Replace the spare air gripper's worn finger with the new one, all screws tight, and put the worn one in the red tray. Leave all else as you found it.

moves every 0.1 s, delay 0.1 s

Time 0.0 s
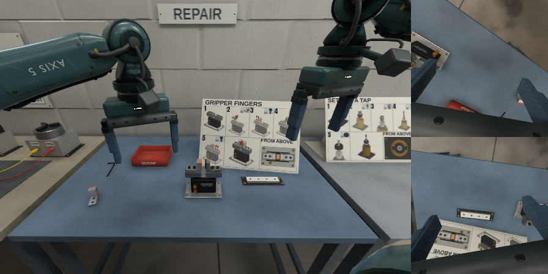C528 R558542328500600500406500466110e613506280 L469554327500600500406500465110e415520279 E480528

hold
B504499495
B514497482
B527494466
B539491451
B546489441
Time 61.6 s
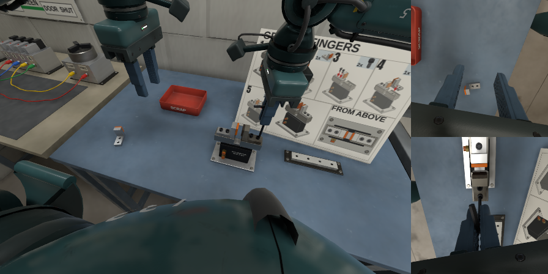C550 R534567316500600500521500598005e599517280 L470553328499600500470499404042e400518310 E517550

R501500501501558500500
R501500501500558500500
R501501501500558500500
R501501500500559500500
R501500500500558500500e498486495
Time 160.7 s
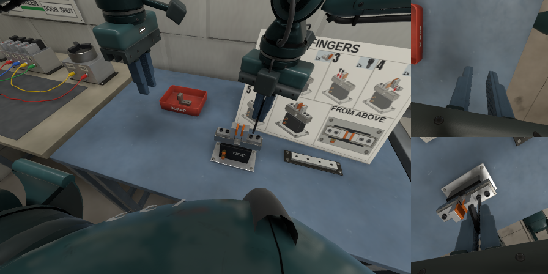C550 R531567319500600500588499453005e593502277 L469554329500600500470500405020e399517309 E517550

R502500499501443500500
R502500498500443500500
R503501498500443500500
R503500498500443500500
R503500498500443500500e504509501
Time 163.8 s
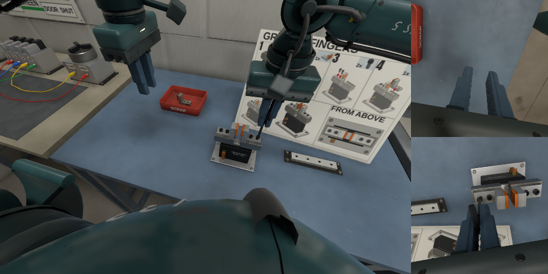C550 R534569316500600499405500530005e600522281 L469554329500600500470500405020e399517309 E517550

R499502501500556500500
R499503501500556500500e500490497
R499502501500555500500
R499502501500555500500
R500502501500555500500
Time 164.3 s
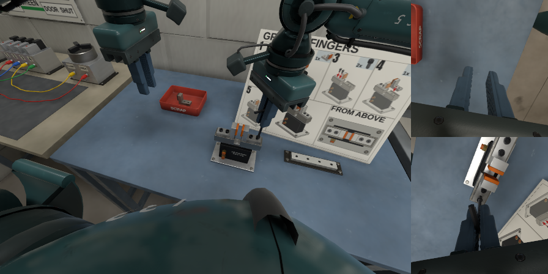C550 R533569317499600500477500597005e599518280 L469554329500600500470500405020e399517309 E517550

R500502501500555500500
R501502501500555500500
R501502501500556500500e498489497
R501502501500556500500
R501503501500555500500
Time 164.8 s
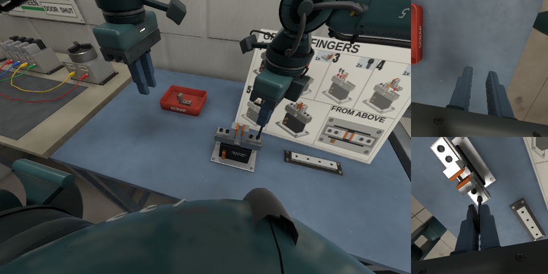C550 R534569317500600501572500569005e599513279 L469554329500600500470500405020e399517309 E517550

R502502501500555500500
R502502501500555500500e497488496
R502503500500556499500
R502503500500555499500
R502503500500555499500
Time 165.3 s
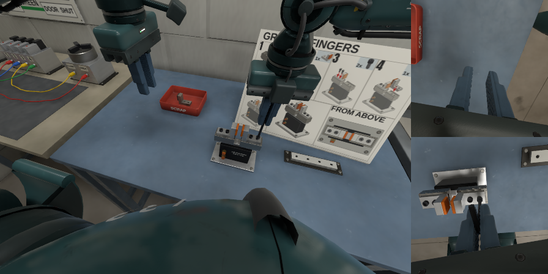C550 R534569318500600500596500473005e598507277 L469554329500600500470500405020e399517309 E517550

R502502499500555500500
R501502499500556500500e494485494
R501503499500556499500
R500503499499555499500
R500502499500551500500
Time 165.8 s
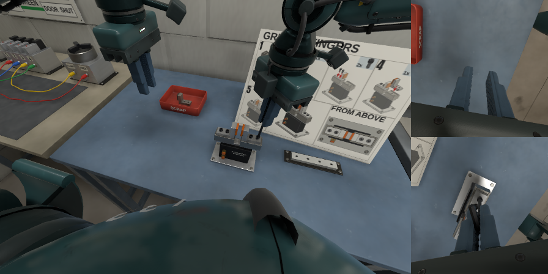C550 R535569317500600500525500403005e595500274 L469554329500600500470500405020e399517309 E517550

R500500499500530500500
R500497499500506500500
R501495500500496500500
R501494500500492500500
R500496501500478500500
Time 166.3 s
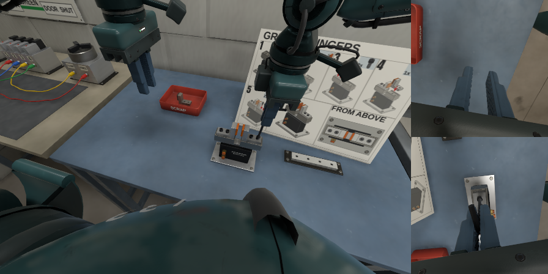C550 R535568316500600500483500401005e594496272 L469554329500600500470500405020e399517309 E517550

R499499501500461499500
R499501502500450499500
R499501502500444500500
R499501502500442500500e504513506
R499500501500442500500
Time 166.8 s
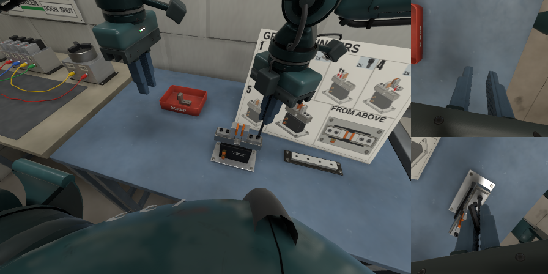C550 R535567317501600500554500416005e596502275 L469554329500600500470500405020e399517309 E517550

R499500500500442500500
R499500500500442500500
R499500500500441500500
R499500499500441500500e502510504
R499500499500441500500
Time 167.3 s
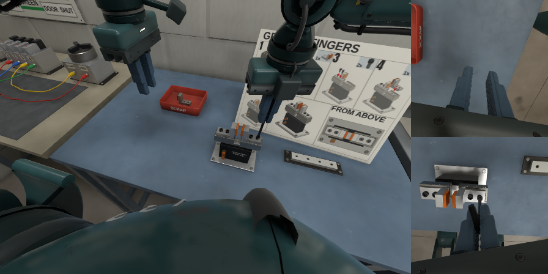C550 R534567318500600501599500511005e598510278 L469554329500600500470500405020e399517309 E517550

R499500499500442500500
R499500499500442500500
R499500499500442500500
R499500499500442500500e501508502
R500501499500442500500
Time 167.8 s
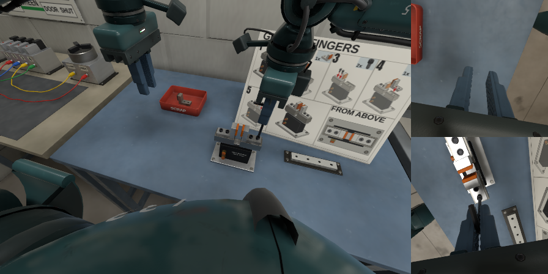C550 R533567317500600501534500594005e599516280 L469555329500600500470500405020e399517309 E517550

R500500499500441500500
R500500499500442500500
R501500498500442500500
R501500499500442500500e501506501
R501500499500442500500
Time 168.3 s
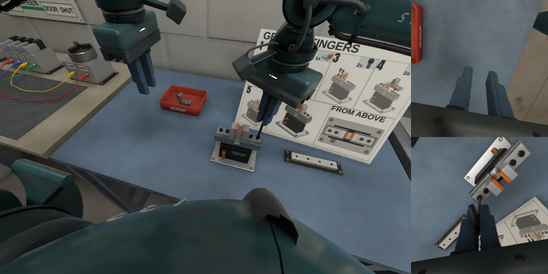C550 R534567316499600500431499572005e600521281 L469554329500600500470500405020e399517309 E517550

R502501499500441499500
R503501500500441499500
R502500501500445500500
R500501500500467500500
R500502500500488500500
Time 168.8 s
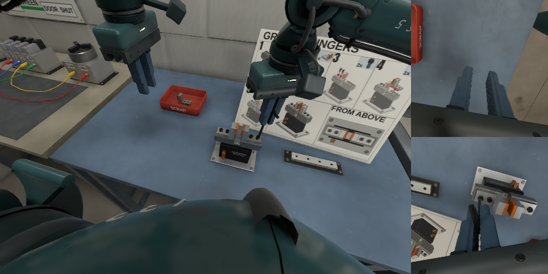C550 R535567316500600499404500472005e600525282 L469554329500600500470500405020e399517309 E517550

R500503500
R500504500
R500504500
R500504500
hold
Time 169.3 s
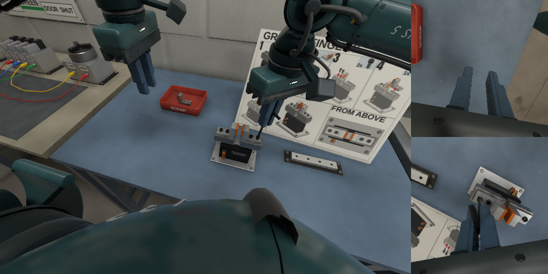C550 R535569316500600500407499462005e600527282 L469554329500600500470500405020e399517309 E517550

R500502500
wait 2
R500502500500525500500e500494499
R499502500500549500500
R499502500500558500500
R499502500500559500500
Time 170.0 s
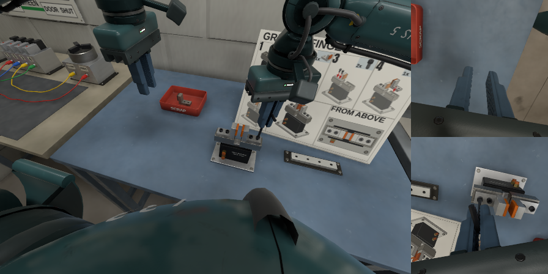C550 R534570316499600500400499497005e601525282 L469555329500600500470500405020e399517309 E517550

R499502501500559500500
R499502502500559500500e498492499
R500502502500559500500
R500502502500560500500
R500502502500559500500e498489498
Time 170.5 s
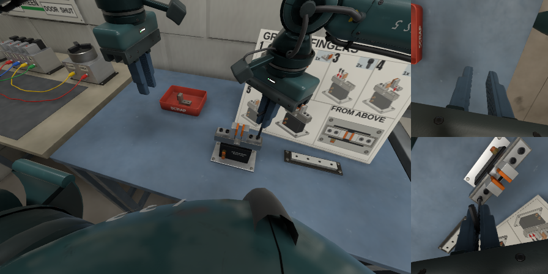C550 R534569316499600500453500588005e600521281 L469554329500600500470500405020e399517309 E517550

R500502502500559499500
R501503502500559499500
R501503502500559500500
R501503502500559500500
R501503502500559500500e498489497
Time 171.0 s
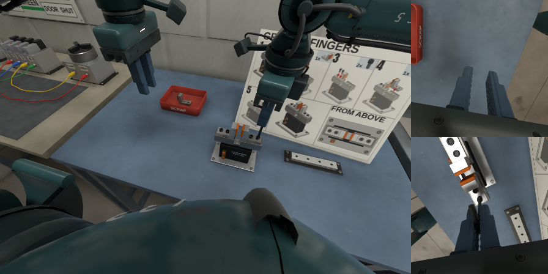C550 R534569317500600500559500581005e599516280 L469554329500600500470500405020e399517309 E517550

R501503502501560499500
R501503501501558499500
R502504501500558500500
R502504501500559500500
R502504500500559499500e497486495
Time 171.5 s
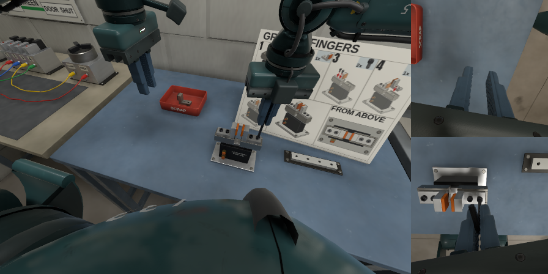C550 R534569318500600500599500483005e598510278 L469554329500600500470500405020e399517309 E517550

R501504500500559499500
R501504500500559499500
R500503500500559499500
R500504499501559500500
R500503499501554500500
